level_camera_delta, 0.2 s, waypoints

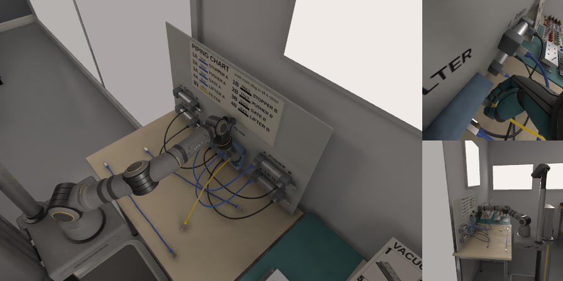R 91 931 719, -3 89 46, 60 38 -70, 14, tips 9 28 103, 16 54 105, 3 54 105. Base. Camera 1058, 0 75 66, 100 -1 0

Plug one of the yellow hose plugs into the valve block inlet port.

R497500498500500500505t500498500i500503500m500502500
